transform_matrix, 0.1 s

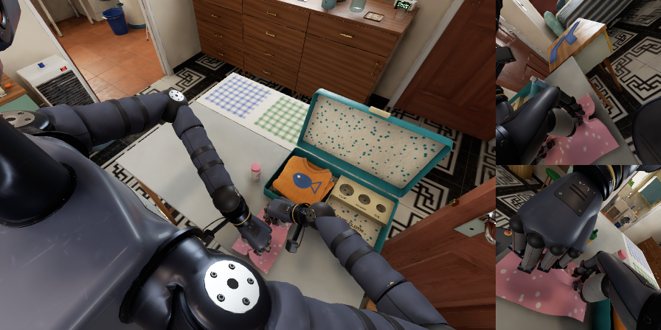R 361 -170 37, 1 4 -100, 5 100 4, 0, tips 16 45 121, 24 59 126, 3 59 125, -13 53 122, -28 54 110. L 252 -163 45, 0 0 -100, 3 100 0, 0, tips 12 -46 121, 21 -56 126, 2 -57 125, -13 -50 122, -27 -52 110. Base. Camera 87 -258 765, 47 33 -82, 57 -82 -1
right matrix: -0.999 0.052 0.005 0.361 0.053 0.998 0.043 -0.170 -0.003 0.044 -0.999 0.037; gripper: 0.000; thumb: 0.016 0.045 0.121; index: 0.024 0.059 0.126; middle: 0.003 0.059 0.125; ring: -0.013 0.053 0.122; little: -0.028 0.054 0.110
left matrix: -0.999 0.032 0.000 0.252 0.032 0.999 0.001 -0.163 0.000 0.001 -1.000 0.045; gripper: 0.000; thumb: 0.012 -0.046 0.121; index: 0.021 -0.056 0.126; middle: 0.002 -0.057 0.125; ring: -0.013 -0.050 0.122; little: -0.027 -0.052 0.110
base: 0.000 0.000 0.000

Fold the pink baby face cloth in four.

right matrix: -0.999 0.048 -0.001 0.361 0.048 0.998 0.032 -0.168 0.002 0.032 -0.999 0.047; thumb: 0.020 0.074 0.104; index: 0.020 0.037 0.116; middle: 0.005 0.047 0.120; ring: -0.013 0.052 0.122
left matrix: -1.000 0.031 -0.001 0.252 0.031 1.000 0.002 -0.162 0.001 0.002 -1.000 0.057; thumb: 0.020 -0.076 0.103; index: 0.020 -0.034 0.115; middle: 0.004 -0.045 0.119; ring: -0.013 -0.051 0.122
